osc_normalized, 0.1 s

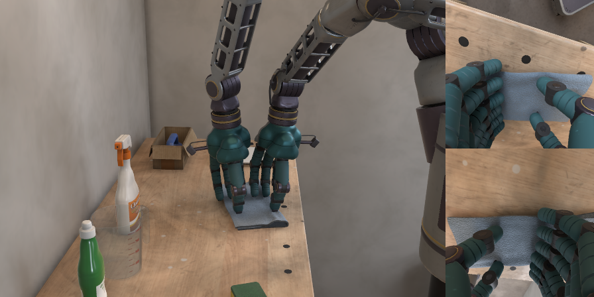R 351 -615 37, -11 2 -99, -49 -87 4, 65, tips 0 -48 232, 37 45 234, 0 45 234, -37 45 234. L 258 -554 37, 7 -8 -99, 49 87 -4, 64, tips 0 48 232, 37 -45 235, 0 -45 235, -37 -45 235. Camera 1315 472 699, -61 -72 -33, -76 65 0

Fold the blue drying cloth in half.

[0.001, 0.000, -0.009, 0.000, 0.000, 0.000, 0.43, 0.000, 0.012, 0.000, 0.000, -0.013, 0.000, 0.000, -0.012, 0.000, 0.000, -0.013, 0.000, 0.000, -0.001, -0.006, 0.000, 0.000, 0.000, 0.41, 0.000, 0.001, -0.006, 0.000, -0.006, -0.006, 0.000, -0.006, -0.006, 0.000, -0.006, -0.006]
